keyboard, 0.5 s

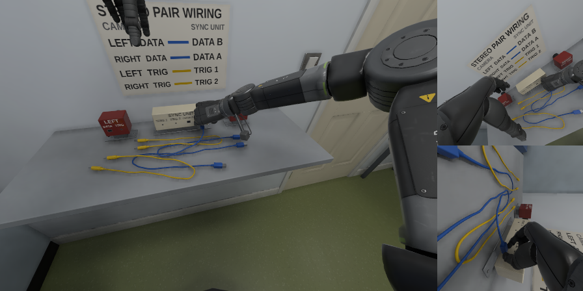R -57 338 525, -27 66 70, -94 -2 -35, 3, tips 16 35 124, 15 61 126, 6 45 63, -11 43 56, -22 42 51. L -142 37 349, 0 100 0, 25 0 -97, 96, tips 15 12 123, 21 -106 124, 4 -106 125, -13 -107 122, -28 -104 102. Base. Camera 395, 2 66 75, 100 -2 0

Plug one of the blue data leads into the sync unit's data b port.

R> x3
